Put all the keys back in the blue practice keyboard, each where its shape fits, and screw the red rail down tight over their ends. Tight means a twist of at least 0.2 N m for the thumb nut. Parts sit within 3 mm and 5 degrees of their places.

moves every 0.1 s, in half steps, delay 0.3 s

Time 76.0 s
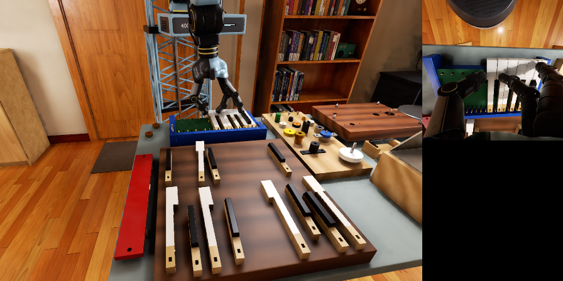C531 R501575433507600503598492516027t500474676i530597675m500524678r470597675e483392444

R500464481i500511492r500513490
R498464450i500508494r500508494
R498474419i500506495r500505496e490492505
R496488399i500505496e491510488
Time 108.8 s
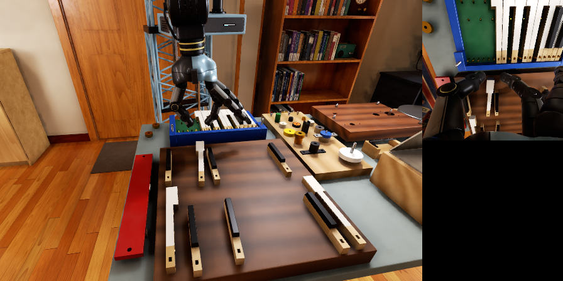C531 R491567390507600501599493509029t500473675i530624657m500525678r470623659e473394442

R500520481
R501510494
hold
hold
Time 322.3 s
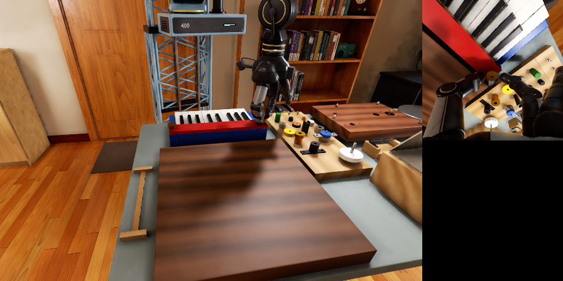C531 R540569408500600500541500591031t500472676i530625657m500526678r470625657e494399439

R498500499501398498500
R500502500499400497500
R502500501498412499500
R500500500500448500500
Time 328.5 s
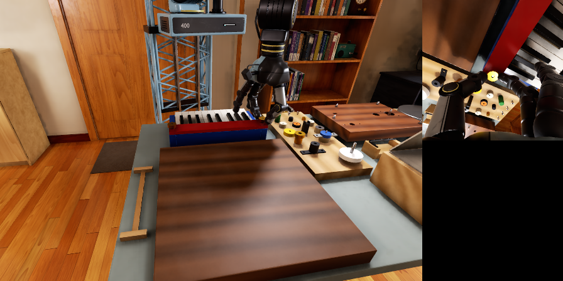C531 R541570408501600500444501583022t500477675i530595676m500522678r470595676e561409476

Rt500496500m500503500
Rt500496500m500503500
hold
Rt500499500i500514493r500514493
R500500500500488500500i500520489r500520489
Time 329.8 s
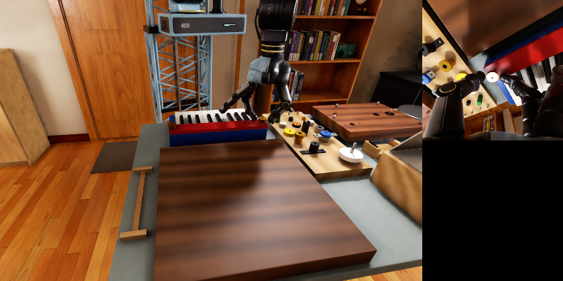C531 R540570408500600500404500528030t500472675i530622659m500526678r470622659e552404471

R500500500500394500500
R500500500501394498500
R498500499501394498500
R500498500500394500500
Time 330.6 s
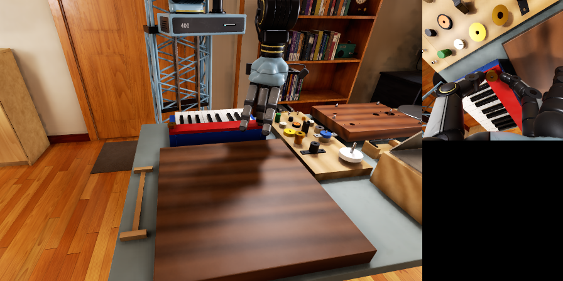C531 R540570407500600500472500404030t500472675i530624657m500526678r470625657e531397458

R500500500500394500500
R499500502500394500500
R500500500501394498500
R502500501501392498500
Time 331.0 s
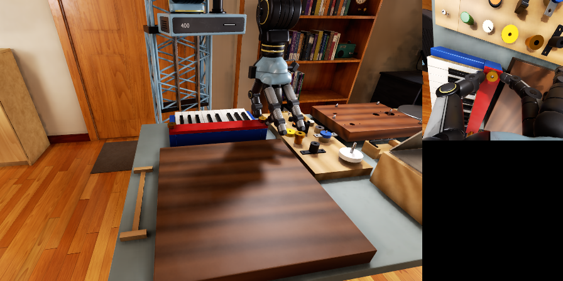C531 R540570408500600500549500413030t500472675i530625657m500526678r470625657e523396453

R500500500500394500500
R500500500500394500500
R500500500500394500500
R498500499501394498500
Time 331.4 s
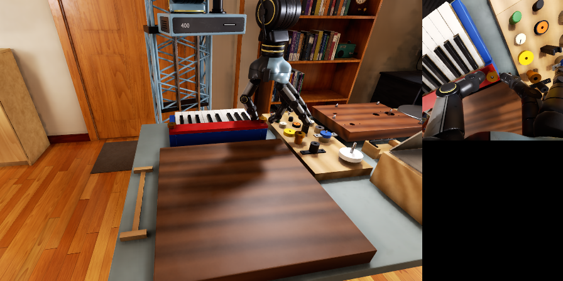C531 R541570408500600500599500485030t500472675i530625657m500526678r470625657e511396447

R500498500501422498500
R500498500500464500500
hold
hold
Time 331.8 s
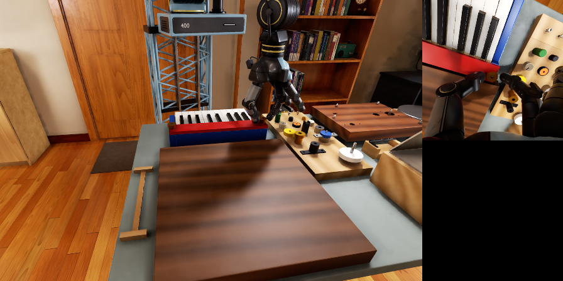C531 R540570408500600500581500559030t500472675i530625657m500526678r470625657e501398442

hold
Rt500501500m500498500
Rt500505500m500495500
Rt500508500m500495500
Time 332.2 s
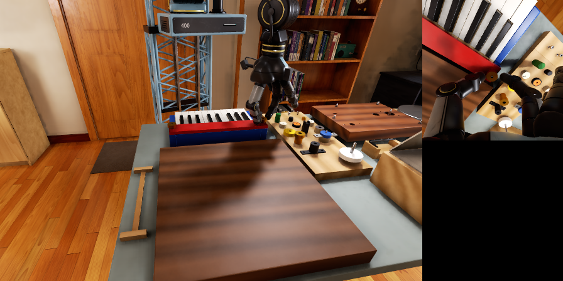C531 R540570408500600500576500565030t500472675i530625657m500526678r470625657e501398442

Rt500506500m500495500
Rt500498500m500499500
Rt500507497i500497503m500487495r500497502
Rt500515494i500493506m500476490r500494505
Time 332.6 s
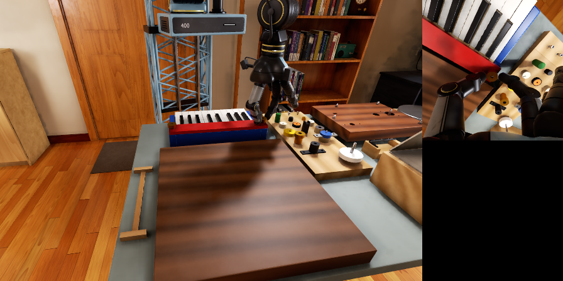C531 R540570408500600500576500565024t500475676i530625657m500522678r470625657e501398442

Rt500521491i500493506m500469485r500493506
Ri500492506m500471486r500492506
R500500500t500520492i500492506m500470486r500492506
Ri500492506r500492506
R500500500i500492505r500492505
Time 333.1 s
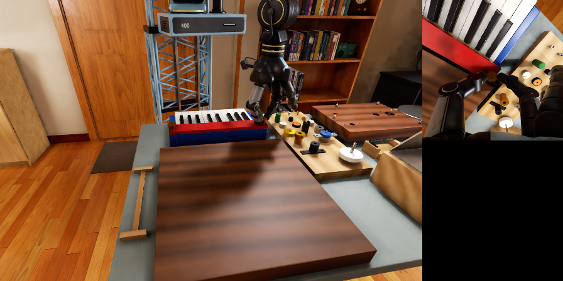C531 R540570408500600500576500565019t500477675i530618662m500519677r470618662e501398442

R500500500501510498500i500492505r500492505
R500500500500546500500i500492505r500492505
R500502500500584500500i500492505r500492505
R502502501500600500500
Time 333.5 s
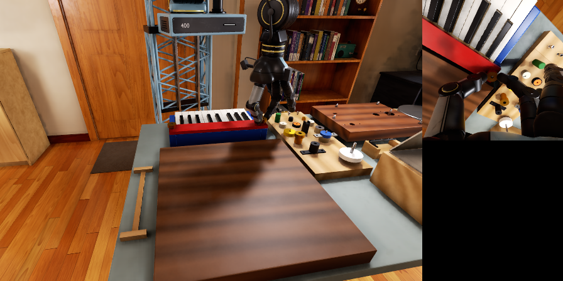C531 R540570408500600500576500565019t500477675i530608670m500519677r470608670e501398442

R500502500500602500500
R500502500500602500500
R500502500500604500500
R500502500502604501500
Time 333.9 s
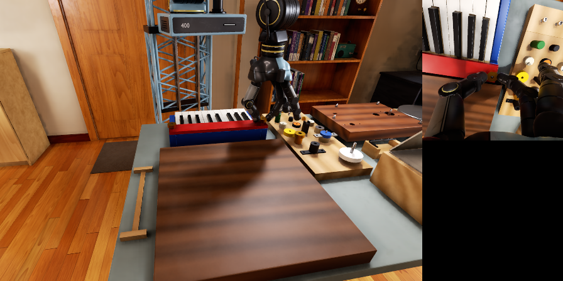C531 R540570408500600500599500510019t500477675i530600675m500519677r470600675e509396446

R500502500502602501500
R500502500499602502500
R500502500499602502500
R500502500500602500500
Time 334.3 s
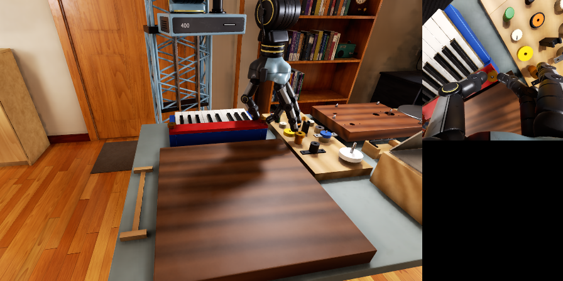C531 R540570408501600500584500446019t500477675i530599675m500519677r470599675e516396450

R500502500500602500500
R500502500500600500500
R500502500500600500500
R500502500500602500500
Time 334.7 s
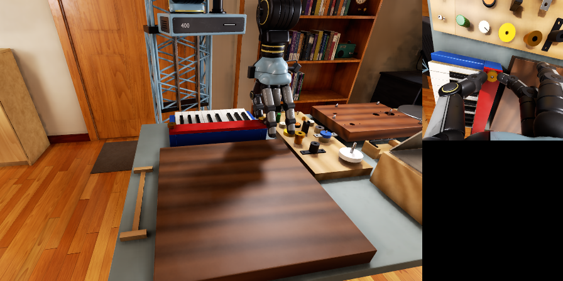C531 R540570408501600500514500401019t500477675i530599675m500519677r470599675e527396455

R500500500501602503500
R500500500501602503500
R500502500499592502500e550516529
R499502497498556499500
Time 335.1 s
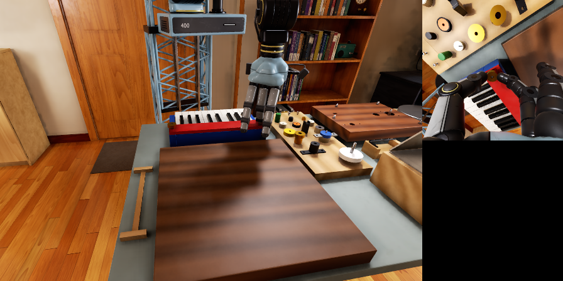C531 R540570408501600500450500413019t500477675i530599675m500519677r470599675e534397459

R499500497
hold
hold
hold
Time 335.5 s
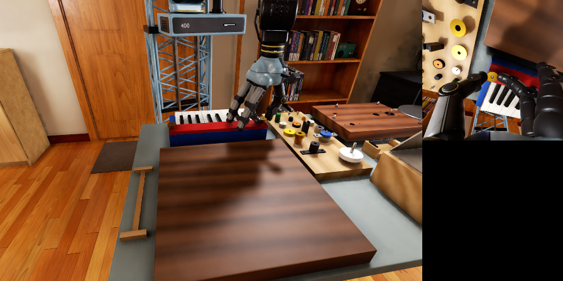C531 R540570408501600500408501460019t500477675i530599675m500519677r470599675e542400464

R500500500
R500500500500506500500
R499502502502544501500
R499502502502584501500
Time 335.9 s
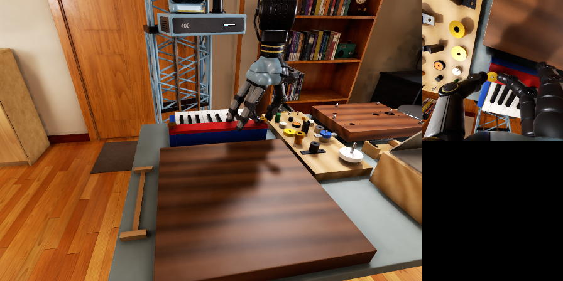C531 R540570408501600500409501459019t500477675i530599675m500519677r470599675e542400464

R499500502499602502500
R499500502499598502500
R499502502500566500500e538520523
R498502499500528500500
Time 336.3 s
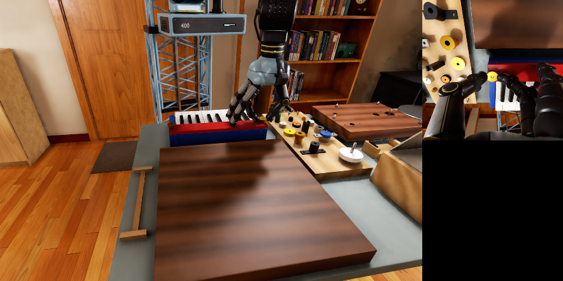C531 R541570408500600500400500508019t500477675i530599675m500519677r470599675e549403468

hold
hold
R499504502499500502500
hold
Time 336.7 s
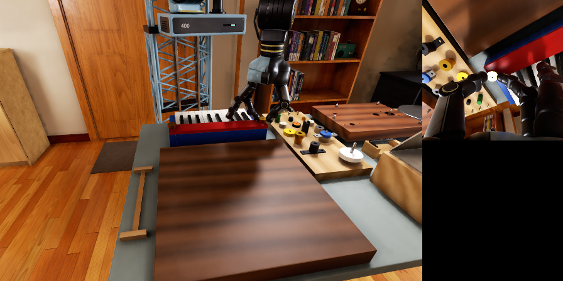C531 R541569408501600500407501537018t500477675i530599675m500519677r470599675e554405471

hold
R500504500502528501500
R500502500502550501500
R502504501500538500500
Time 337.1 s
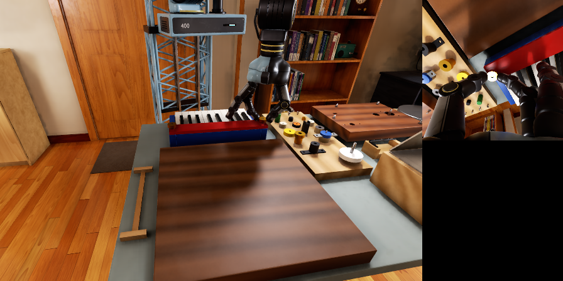C531 R541570408501600499407501537018t500477675i530599675m500519677r470599675e554405472

R500504500
R498504499
hold
hold
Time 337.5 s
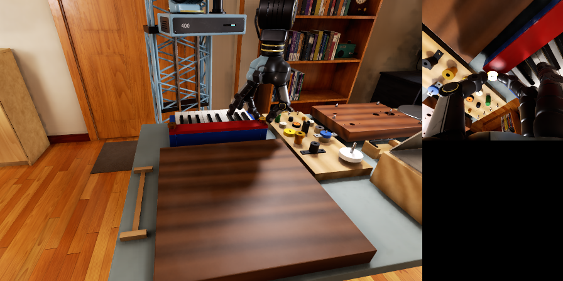C531 R541569408501600500419501558018t500478675i530599675m500519677r470599675e557406474

Rt500510497m500484494
Rt500501500m500499500
Rt500499500m500501500
hold
Rt500499500
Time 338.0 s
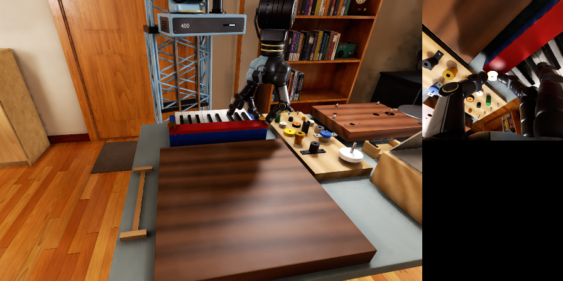C531 R541569408501600500419501558018t500478675i530599675m500520677r470599675e557406474

R497502501502500501500t500499500m500500499
Rt500495500i500502499m500504500r500502499
R500502500t500490500i500513492m500510500r500513492
Rt500488500i500515491r500519488
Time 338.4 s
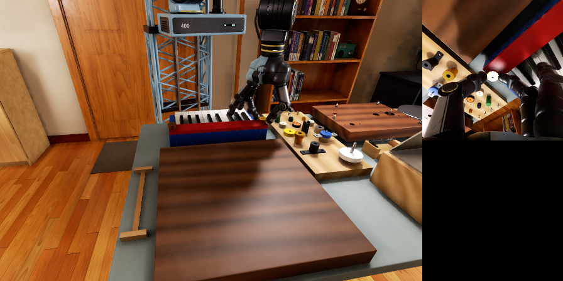C531 R541570408501600500419501559023t500476675i530599675m500522678r470599675e557407474

Rt500494500i500514491m500505500r500518487
Rt500499500i500511492
Ri500510492r500505496
R500494500i500505495
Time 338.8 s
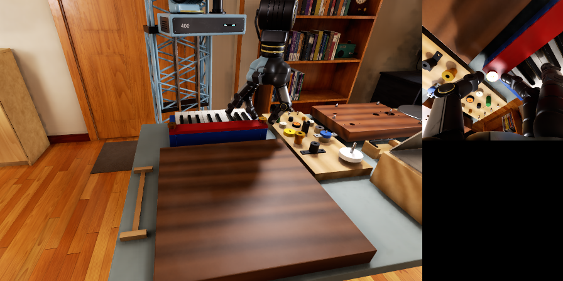C531 R541570408500600500419500559041t500466675i530612667m500531678r470614666e558407474

R500482500i500505495
R497470501t500501501r500505496
R496464502r500504496
R493454503
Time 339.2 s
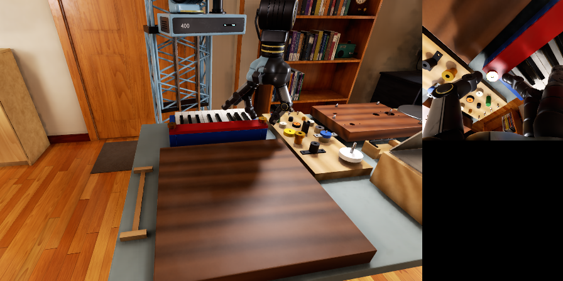C531 R541570408500600500419500559041t500466675i530621660m500531678r470619662e557407474

R488440504
R480426506
R470416510
R469412512
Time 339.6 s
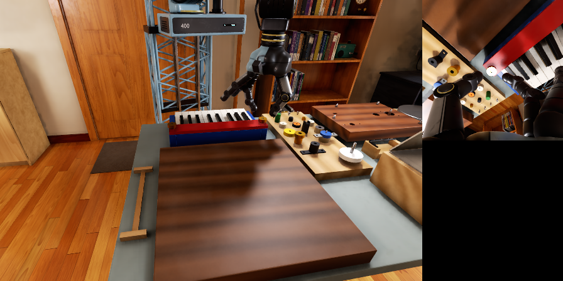C531 R540560409500600500419500559040t500467676i530624657m500531678r470624657e555399480

R472412511
R476426509
R482448506
R492472502
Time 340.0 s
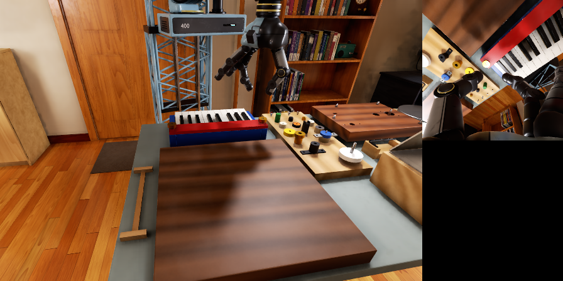C531 R535545410501600500419501559040t500467676i530624657m500531678r470625657e549390487

R497490501
hold
hold
hold
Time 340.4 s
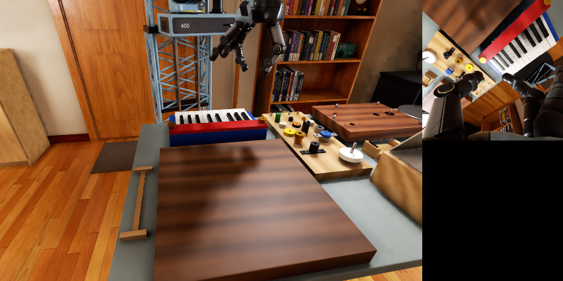C531 R531532412501600500419500559040t500467676i530624657m500531678r470625657e544383494

hold
hold
hold
hold
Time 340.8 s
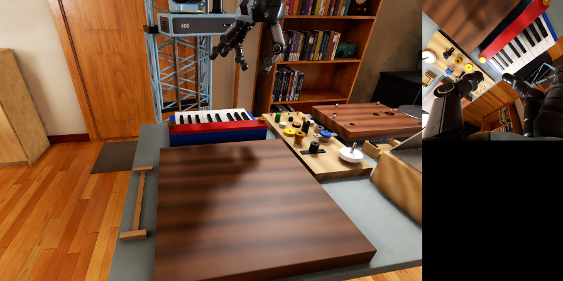C531 R531532412500600500419500559040t500467676i530624657m500531678r470625657e544383493

hold
hold
hold
hold
